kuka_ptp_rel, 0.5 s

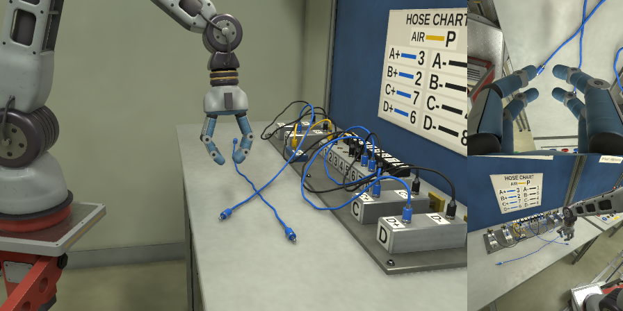R joints 77 11 118 -14 49 1, 361 -448 118, -17 -9 -98, 35 -94 2, 20, tips 19 -18 146, 18 18 146, -18 17 146, -18 -18 146. Torso joints 330. Base. Camera -469 -620 402, 93 18 -32, 19 -98 0

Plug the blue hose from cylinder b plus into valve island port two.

PTP_REL {A1 12.33, A2 3.37, A3 1.05, A4 12.24, A5 -3.09, A6 11.60}
GRIP(19.7)
